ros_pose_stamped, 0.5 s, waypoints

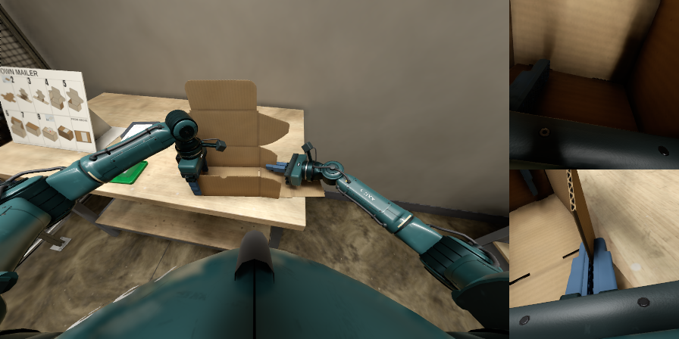R 539 -57 27, 40 88 -25, 91 -41 2, 2. L 471 177 32, 1 0 -100, -100 3 -1, 90. Base. Head 0 47. Camera 107 -1 469, 68 0 -73, 0 -100 0
right_pose: {position: {x: 0.5394, y: -0.0571, z: 0.0275}, orientation: {x: -0.661, y: -0.434, z: -0.518, w: 0.325}}
right_gripper: {position: 0.0023}
left_pose: {position: {x: 0.4714, y: 0.1770, z: 0.0324}, orientation: {x: -0.696, y: 0.718, z: -0.004, w: 0.006}}
left_gripper: {position: 0.0897}
base: {forward: 0.0000, left: 0.0000, turn_left: 0.000}
head: {pan: -0.001, tilt: 0.819}

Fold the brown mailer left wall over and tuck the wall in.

right_pose: {position: {x: 0.5403, y: -0.0578, z: 0.0268}, orientation: {x: -0.661, y: -0.435, z: -0.518, w: 0.324}}
right_gripper: {position: 0.0133}
left_pose: {position: {x: 0.4452, y: 0.1459, z: 0.0618}, orientation: {x: -0.684, y: 0.707, z: -0.124, w: -0.131}}
left_gripper: {position: 0.0358}
head: {pan: 0.000, tilt: 0.816}
